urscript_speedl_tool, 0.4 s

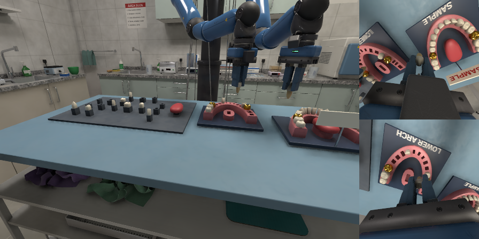R 223 114 638, 0 100 0, 95 0 32, 17. L 365 110 548, -1 100 0, 55 0 -83, 17. Base. Camera 1151, 0 38 92, 100 0 0

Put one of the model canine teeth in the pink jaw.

speedl(in_tool([0.000, 0.000, 0.000, 0.00, 0.00, 0.00]), a=5) # right
rq_move(255) # right
speedl(in_tool([0.000, 0.000, 0.000, 0.00, 0.00, 0.00]), a=5) # left
rq_move(255) # left
set_base([-0.028, 0.062, -0.005])
